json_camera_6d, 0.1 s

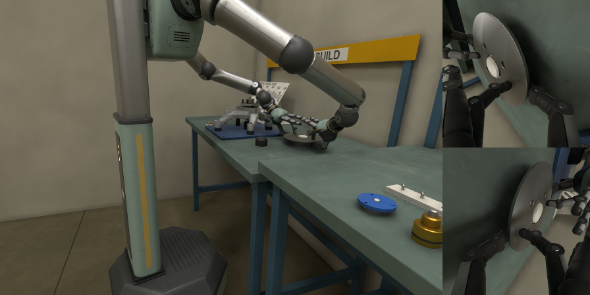R 412 -32 1100, -12 33 94, -27 -92 29, 11, tips 0 -17 145, 23 103 129, 0 12 147, -23 99 133. L 348 -70 1226, 54 79 -30, -32 52 79, 15, tips 0 18 144, 23 -90 139, 0 -14 146, -23 -96 135. Base. Camera 1088, 1 -96 -28
{"right": {"position": [0.412, -0.032, 1.100], "rotation": [-0.955, 0.215, -0.203, -0.268, -0.919, 0.290], "gripper": 0.011, "thumb": [0.000, -0.017, 0.145], "index": [0.023, 0.103, 0.129], "middle": [0.000, 0.012, 0.147], "ring": [-0.023, 0.099, 0.133]}, "left": {"position": [0.348, -0.070, 1.226], "rotation": [-0.778, 0.337, -0.531, -0.318, 0.517, 0.795], "gripper": 0.015, "thumb": [0.000, 0.018, 0.144], "index": [0.023, -0.090, 0.139], "middle": [0.000, -0.014, 0.146], "ring": [-0.023, -0.096, 0.135]}, "base": [0.000, 0.000, 0.000]}

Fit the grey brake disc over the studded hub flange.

{"right": {"position": [0.412, -0.031, 1.100], "rotation": [-0.955, 0.215, -0.203, -0.268, -0.918, 0.291], "gripper": 0.000, "thumb": [0.000, -0.005, 0.140], "index": [0.023, 0.097, 0.134], "middle": [0.000, -0.002, 0.140], "ring": [-0.023, 0.099, 0.132]}, "left": {"position": [0.348, -0.069, 1.227], "rotation": [-0.780, 0.333, -0.530, -0.326, 0.508, 0.798], "gripper": 0.000, "thumb": [0.000, 0.005, 0.139], "index": [0.023, -0.090, 0.139], "middle": [0.000, 0.007, 0.136], "ring": [-0.023, -0.089, 0.140]}, "base": [0.000, 0.000, 0.000]}
